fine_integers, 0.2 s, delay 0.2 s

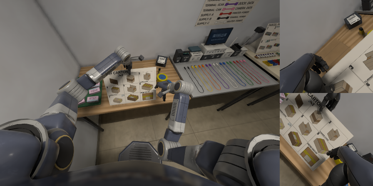R 487 -118 967, 3 2 -100, 89 45 4, 96, tips 15 -12 123, 21 106 124, 4 106 125, -13 107 122, -28 104 102. L 649 115 1020, -4 0 -100, -100 -5 4, 44, tips 15 -17 124, 21 -76 125, 4 -76 125, -12 -77 122, -28 -79 110. Base. Head 3 56. Camera 105 5 1529, 56 3 -83, 6 -100 0
48685,-11835,96700,16335,26600,473,9600,1496,-1201,12307,2109,10568,12423,397,10622,12529,-1252,10672,12161,-2814,10438,10221,64920,11476,101971,22565,-21401,-487,4390,1471,-1743,12422,2096,-7638,12510,409,-7627,12481,-1241,-7713,12168,-2761,-7879,10956,0,0,0,605,9784

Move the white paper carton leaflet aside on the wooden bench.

48690,-11839,96695,16337,26604,475,9600,1493,-1193,12310,2113,10562,12425,394,10616,12531,-1256,10666,12164,-2816,10434,10224,64936,11505,101996,22564,-21398,-483,3193,1481,-2422,12424,2094,-6954,12510,411,-6999,12481,-1240,-6910,12170,-2766,-7258,10956,0,0,0,610,9778
